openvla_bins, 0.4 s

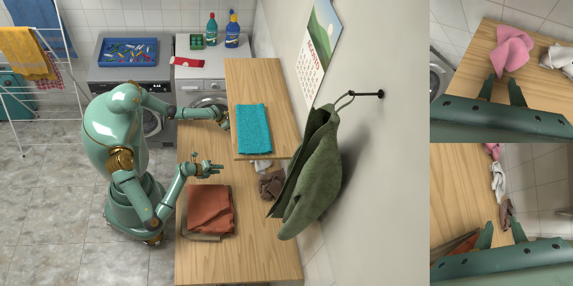R 24 140 1722, 84 3 54, 44 -60 -67, 36. L 130 -97 2027, 68 38 62, 10 80 -60, 31. Base. Camera 2450, 3 -60 -80

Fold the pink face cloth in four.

128 128 128 128 128 128 84 145 137 147 128 131 133 66 128 128 128
